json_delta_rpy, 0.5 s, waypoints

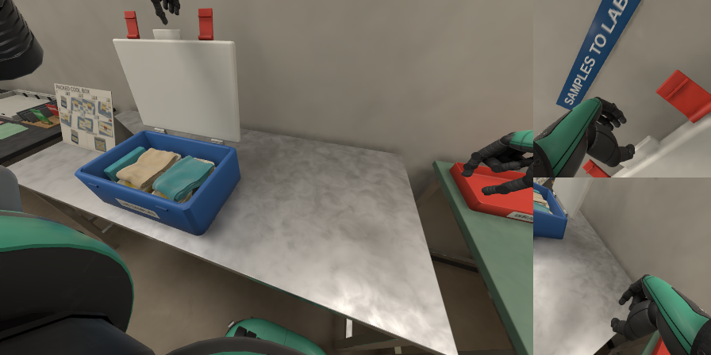R 480 -267 1091, 9 17 -98, 80 57 17, 14, tips 15 26 125, 15 68 126, 7 43 74, -10 40 66, -22 39 60. L 677 536 1333, 33 31 -89, -94 0 -34, 40, tips 15 -19 125, 21 -74 125, 4 -74 125, -13 -75 122, -28 -77 109. Base. Head 20 40. Camera 115 30 1344, 67 26 -70, 34 -94 -3

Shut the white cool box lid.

{"right": {"position": {"x": 0.4, "y": -0.4, "z": -0.4}, "thumb": {"thumb_x": 0.1, "thumb_y": 0.1, "thumb_z": 0.0}, "index": {"index_x": -0.1, "index_y": -0.3, "index_z": 0.0}, "middle": {"middle_x": -0.1, "middle_y": 0.0, "middle_z": 0.0}, "ring": {"ring_x": 0.0, "ring_y": 0.2, "ring_z": -0.6}, "little": {"little_x": 0.2, "little_y": 0.0, "little_z": 0.1}}, "left": {"position": {"x": -5.7, "y": -0.8, "z": -8.7}, "rotation": {"roll": 0.0, "pitch": 1.2, "yaw": 0.0}, "grip": 0.36, "thumb": {"thumb_x": 0.0, "thumb_y": -3.5, "thumb_z": -0.5}, "index": {"index_x": 0.0, "index_y": 2.5, "index_z": -0.5}, "middle": {"middle_x": 0.0, "middle_y": 1.5, "middle_z": -0.5}, "ring": {"ring_x": 0.0, "ring_y": 2.0, "ring_z": 0.0}, "little": {"little_x": 0.0, "little_y": 2.0, "little_z": 0.0}}, "base": {"forward": 0.0, "left": -0.2, "turn_left": 0.0}}
